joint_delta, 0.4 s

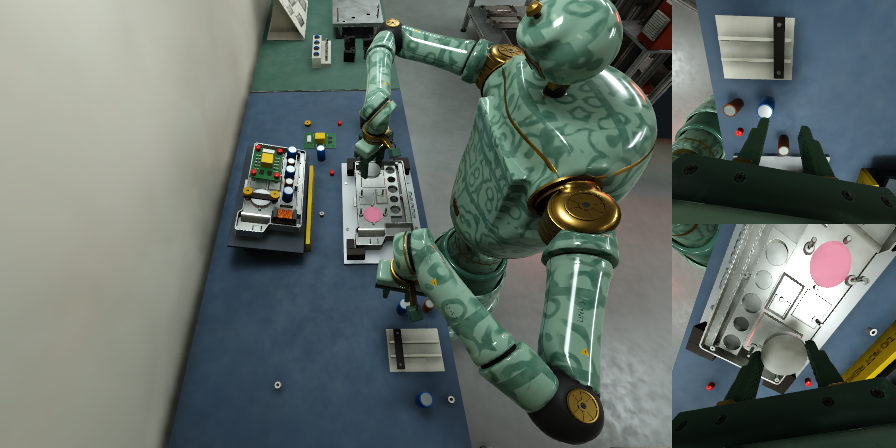R joints 102 31 -96 117 -120 102 -82, 406 -97 119, -1 0 -100, 71 71 -1, 54. L joints 82 71 -72 131 126 -116 -4, 373 299 124, 1 -1 -100, 98 -19 1, 39. Torso joints 307. Base. Camera 504 557 819, 1 -55 -84, -100 0 -1

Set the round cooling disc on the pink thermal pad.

R492331517394504504560490 L433636507454434601385496 B500500500
